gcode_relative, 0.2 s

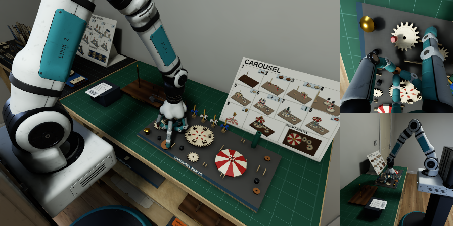R 465 -87 40, -3 0 -100, 70 -71 -3, 15, tips 0 -16 132, 95 -31 143, 10 13 133, -9 13 132, -90 -29 145. Base. Camera -31 -439 644, 61 45 -65, 60 -80 1

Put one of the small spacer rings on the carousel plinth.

G91 G1 X15.6 Y21.6 Z16.7 A0.2 B-0.1 C-3.7 S0.8
